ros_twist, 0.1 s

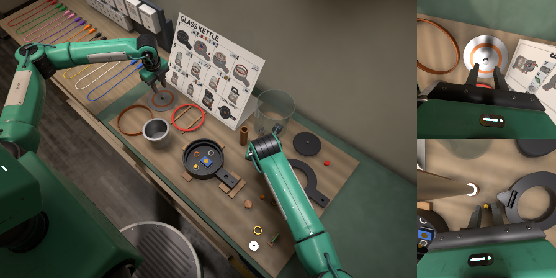R 621 -189 53, 26 9 -96, 34 -94 0, 25. L 619 334 81, 0 0 -100, 100 -4 0, 34. Base. Camera 217 -350 916, 35 37 -86, 65 -75 -6

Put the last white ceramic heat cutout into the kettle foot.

right_twist: {linear: {x: 0.004, y: 0.008, z: -0.049}, angular: {x: 0.00, y: 0.00, z: 0.00}}
right_gripper: {position: 0.025}
left_twist: {linear: {x: 0.000, y: 0.000, z: 0.000}, angular: {x: 0.00, y: 0.00, z: 0.00}}
left_gripper: {position: 0.034}
cmd_vel: {linear: {x: 0.000, y: 0.000}, angular: {z: 0.00}}
